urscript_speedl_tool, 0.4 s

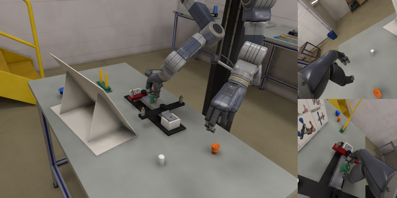R 46 548 984, 0 100 0, -51 0 86, 24, tips 15 25 124, 24 65 126, 7 64 125, -10 42 56, -22 42 51. L 233 440 626, 0 100 0, 68 0 74, 44, tips 15 -17 124, 23 -76 126, 6 -76 125, -10 -40 66, -21 -39 59. Base. Camera 635, 2 50 87, 100 -5 0

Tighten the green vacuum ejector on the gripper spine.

speedl(in_tool([-0.002, 0.000, 0.001, 0.02, 0.00, -1.54]), a=5) # right
rq_move(157) # right
set_thumb([0.001, -0.008, 0.000]) # right
set_index([0.000, 0.018, 0.000]) # right
set_middle([0.000, 0.017, 0.000]) # right
set_ring([0.000, -0.002, 0.015]) # right
set_little([-0.001, -0.007, 0.014]) # right
speedl(in_tool([0.000, 0.000, 0.000, 0.00, 0.00, 0.00]), a=5) # left
rq_move(137) # left
set_thumb([0.000, 0.000, 0.000]) # left
set_index([0.000, 0.000, 0.000]) # left
set_middle([0.000, 0.000, 0.000]) # left
set_ring([0.000, 0.000, 0.000]) # left
set_little([0.000, 0.000, 0.000]) # left
set_base([0.000, 0.000, 0.000])
